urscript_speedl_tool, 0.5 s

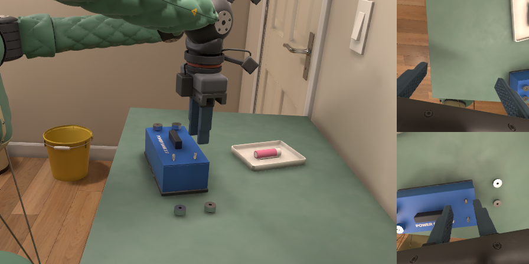R 21 299 733, 0 100 0, 37 0 -93, 33. L 62 208 1080, 0 100 0, -11 0 -99, 110. Camera 416, 3 38 93, 100 -7 0

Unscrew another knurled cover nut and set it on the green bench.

speedl(in_tool([0.004, -0.095, 0.001, -0.01, 0.00, 0.71]), a=5) # right
rq_move(177) # right
speedl(in_tool([0.001, 0.001, 0.000, 0.00, 0.00, 0.00]), a=5) # left
rq_move(0) # left
